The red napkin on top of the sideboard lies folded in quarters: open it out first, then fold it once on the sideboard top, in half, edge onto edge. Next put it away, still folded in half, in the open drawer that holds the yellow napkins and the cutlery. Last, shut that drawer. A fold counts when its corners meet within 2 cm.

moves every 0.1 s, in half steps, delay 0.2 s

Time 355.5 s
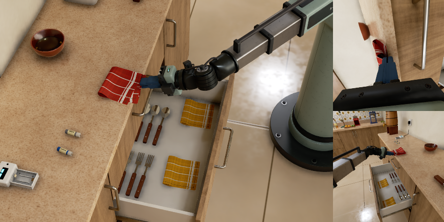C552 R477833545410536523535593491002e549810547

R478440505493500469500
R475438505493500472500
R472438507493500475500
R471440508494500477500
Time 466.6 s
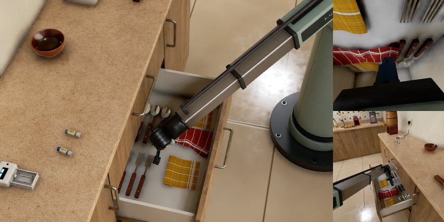C552 R496928560505579560400501508002e513872538

hold
R500498500
hold
hold
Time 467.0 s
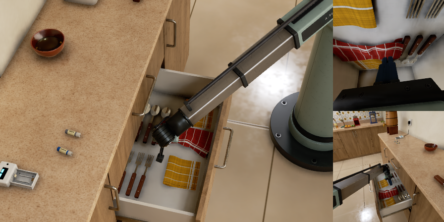C552 R498926559507580559400502509002e514871537

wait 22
R521504491500492487500
R542508482500486474500
R551512477501482466500
R549512478501482466500
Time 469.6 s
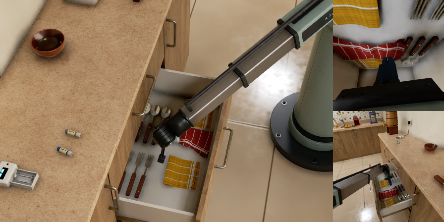C552 R502927557510580560401510504002e516872536

R550512480501482466500
R547512482500484469500
R546514483499482467500
R543512483496484467500
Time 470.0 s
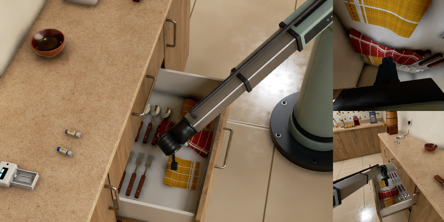C552 R512929553521576562406533491002e519876531

R541512484496484467500
R539512484496484467500
R532512489496486473500
R524510491496490480500
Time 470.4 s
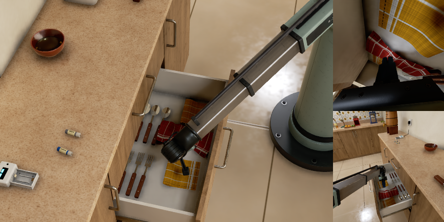C552 R521932550530571563418553479002e522881527

R513504497
hold
R500500500
hold
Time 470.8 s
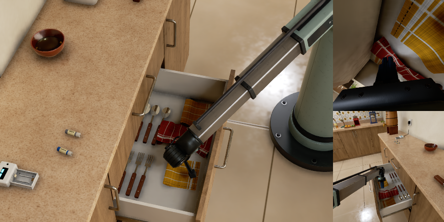C552 R524933548534569564424560475002e523883526

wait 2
R501498502488496492540
R501496504476492483540
R501496507471490480540
R502498509468490480540
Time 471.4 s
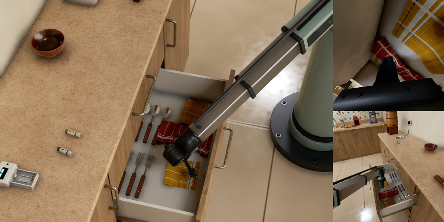C552 R524933549536572559428562468002e522881528

R503498507468490480540
R502496506468490480538
R502496506471490480500
R502496506471492480500
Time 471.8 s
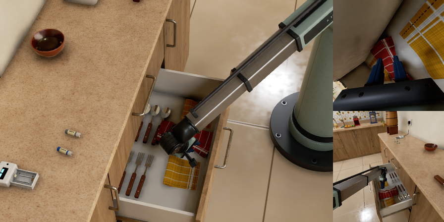C552 R525932550543578545440562449035e519877537

R501496507471492480500
R501496507468490480500
R507498505468490482500
R511502504466490487500
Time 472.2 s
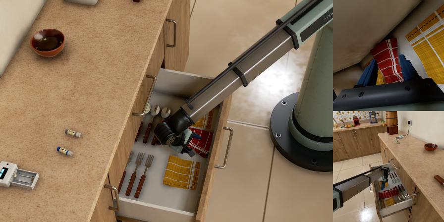C552 R525931552552580531453557433055e515876545

R515504503465490492500
R518504503464488493500
R521504504465488495500
R520506502465490495500
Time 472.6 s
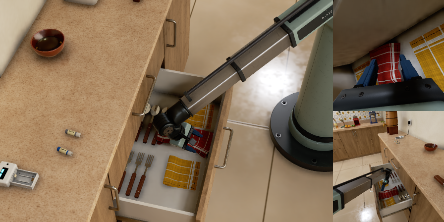C552 R528932552556582515462541417055e516875555

R523506502463490496500
R520508502463490496500
R520508502465488495500
R518510500465490495500
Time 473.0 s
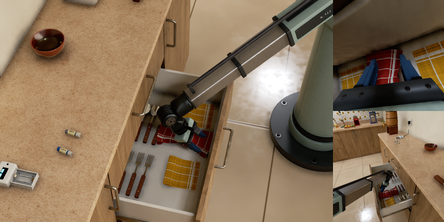C552 R532933553558582499470520407055e519876564

R517514502475492497500
R514520501486496499500
R510524500
R506522498
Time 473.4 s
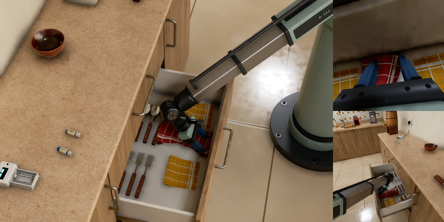C552 R536936553560579487476503403055e522879570

R503518497
R502516499500500500492
R500512500
R500508500
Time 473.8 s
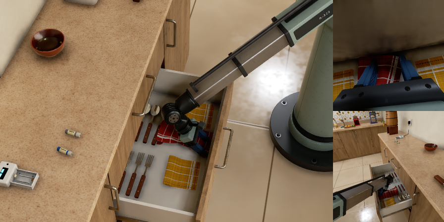C552 R537940553560579487476502403055e522883570

R501504502
R501504504502500499492
R501504504
R501504507
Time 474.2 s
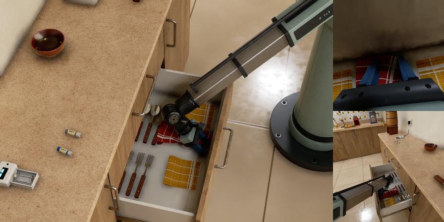C552 R537941553560579487476502403039e522884570

R502504509
R502504509
R503504507
hold
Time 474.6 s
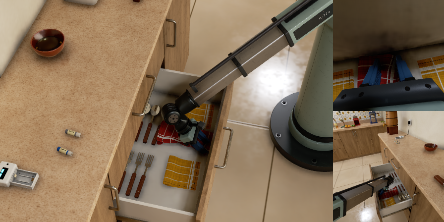C552 R537941554560579487476502403039e522884571

hold
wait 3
R500500503
R500494503
R497486503
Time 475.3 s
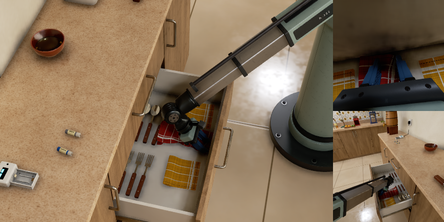C552 R537941554560579487476502403039e522884571

R494478502
R488470502
R484466503500500503481
R478458505502500509500
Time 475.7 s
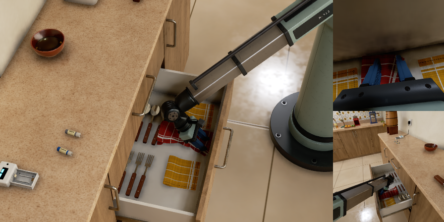C552 R536937555560579487476503403039e521880572

R474452509503500516500
R471450508502500524500
R468452508503502529500
R474464506503502523500
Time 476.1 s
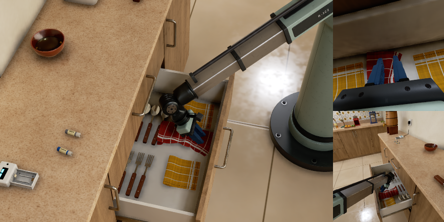C552 R530927556552585488476501403020e522869573

R483476504502500512500
R491490502
hold
hold
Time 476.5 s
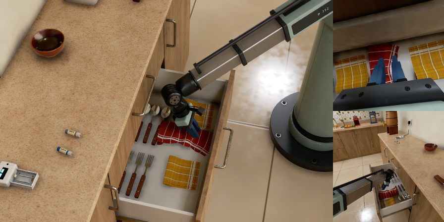C552 R527922557543590489475500403020e523861573

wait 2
R495464491504500515480
R492430484508500529500
R494412477509500536500
R497414474509500536500
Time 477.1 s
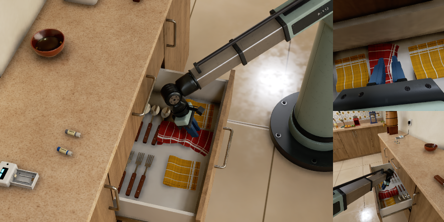C552 R526917556537593491475500403020e527853571

R503414469509500536500
R508416465509500536500
R515420462509500536500
R525428461509500536500
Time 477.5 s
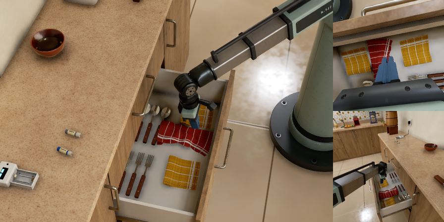C552 R526899550512599498475501403000e542834563

R538440461507500538500
R543456465508500535500
R543470470507500531500
R534480475505500522500
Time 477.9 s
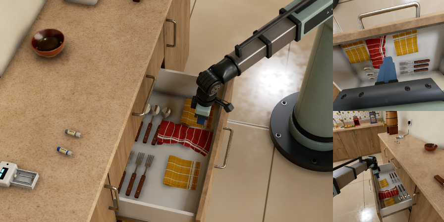C552 R531885543486599504475500403000e562823554

R520490486
R506496495
R500500500
hold
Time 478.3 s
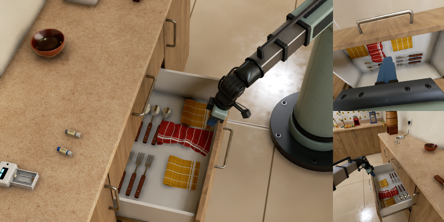C552 R537882539473596507475500403000e571822551

R506502498501500502500
R536504491502500509500
R569510483504500515500
R579524483504500517500
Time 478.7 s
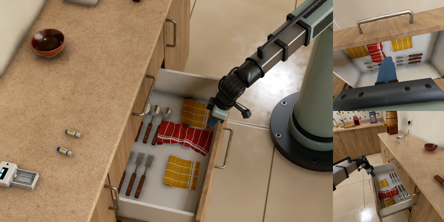C552 R538882538472596507475500403000e574822550

R564540484504500515500
R545556489502500512500
R526566494501500507500
R510572497501500504500
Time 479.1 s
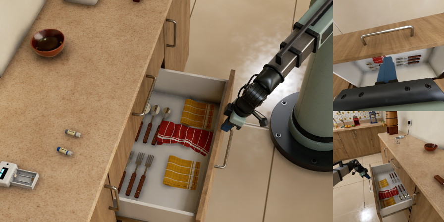C552 R552888535462592510475500403000e591830547

R497564500
R484548503
R481532505500500500500
R485516504
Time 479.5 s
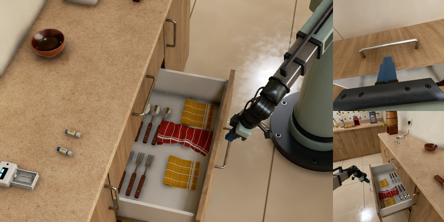C552 R554901534459591511475500403000e592842546

hold
hold
hold
R493500501
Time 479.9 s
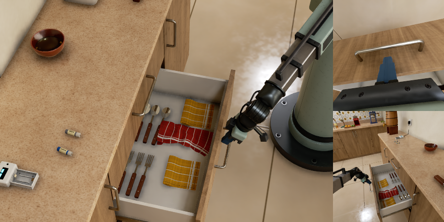C552 R551904535459591511475500403000e590844546

R485500504
R481500505
R481500505
R477500506
R477500506
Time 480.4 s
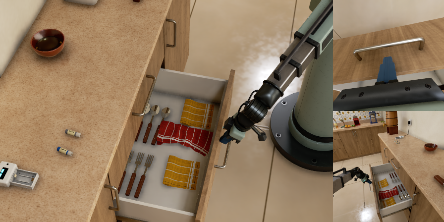C552 R549904536459591510475500403000e588844547

R472500507501500502500
R468500508501500504500
R459500510502500509500
R453498512503500513500
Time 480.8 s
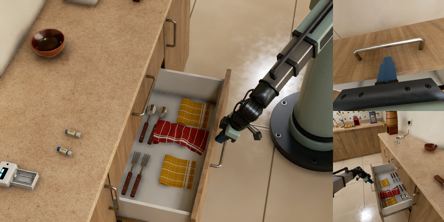C552 R544904537459591511475500403000e584844548

R445498514504500515500
R437498515504500515500
R431498517504500515500
R424498518504500517500
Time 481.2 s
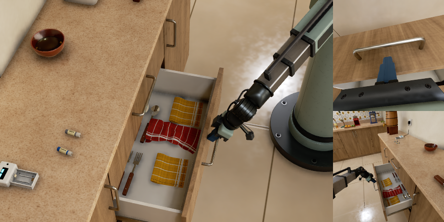C552 R535904539453587512475500403000e578846548

R421498520504500517500
R420498519505500516500
R418498520505500516500
R420498519503500516500
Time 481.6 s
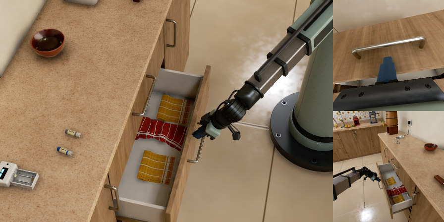C552 R521904543444582514475500403000e569849550

R421498520503500516500
R418498520504500517500
R418498520505500516500
R418498520505500516500
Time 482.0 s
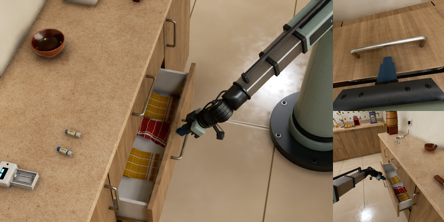C552 R506904547436575517475500403000e560853552

R425498519503500516500
R431498517503500516500
R445498514503500510500
R453498512
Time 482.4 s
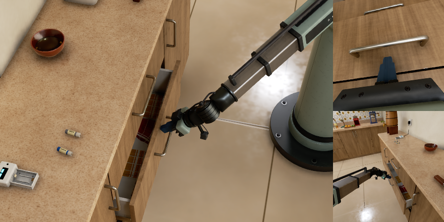C552 R490904551428567518475500403000e550857554

R464498509
R471500508
R477500506
R481500505
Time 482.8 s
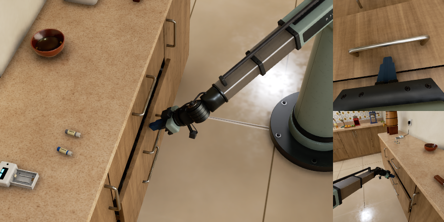C552 R482904553426565519475500403000e543858555

R485500504
R491500502
hold
hold
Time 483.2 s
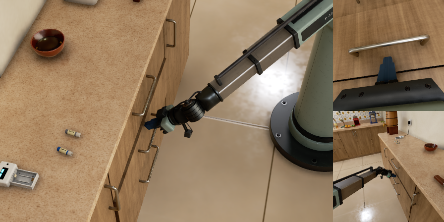C552 R478904554426564519475500403000e540858555

hold
hold
R531484493498500494540
R561466484497500487540
R580456481496500485540
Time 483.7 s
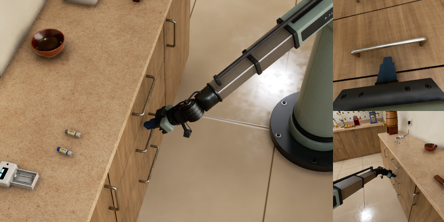C552 R478904554426565519475500403000e541857555

R577460481496500483540
R577458481496500483540
R572460480496500483540
R561468484497500487540
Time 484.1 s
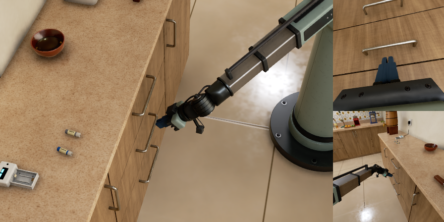C552 R494896550434573517475500403012e552844553

R544476487498500491535
R525488495
R509496498499500498500
hold
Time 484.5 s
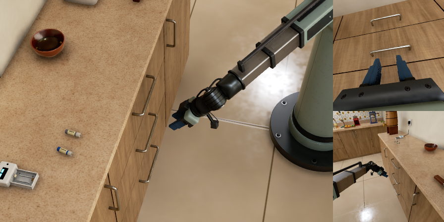C552 R505889547440578516475500403048e559837552

hold
hold
hold
hold
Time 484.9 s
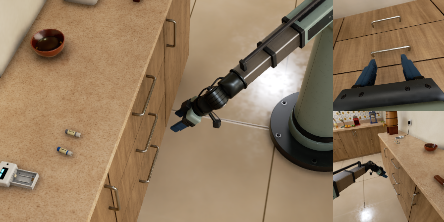C552 R506889547440579516475500403061e559837552

hold
hold
hold
hold
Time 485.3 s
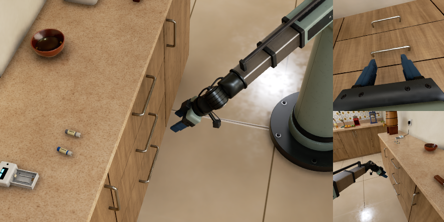C552 R506889547440579516475500403061e559837552

hold
hold
hold
hold
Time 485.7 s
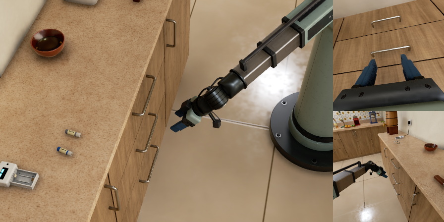C552 R506889547440579516475500403061e559837552

done
